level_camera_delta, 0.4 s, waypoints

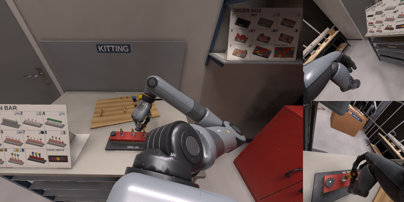R -43 435 368, 0 100 0, -66 0 -75, 11, tips 17 27 108, 25 64 109, 6 45 64, -13 42 57. L -456 286 -292, 0 100 0, 87 0 -49, 32, tips 17 -22 124, 26 -71 124, 6 -71 124, -13 -40 67. Base. Head -77 36. Camera 1415, 0 59 80, 100 0 0

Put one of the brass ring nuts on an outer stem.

R501504499500500500489t501503499i499495498m500500500r500500500 L500500500500500500499t500500500i500500500m500500500r500500499 B500500500
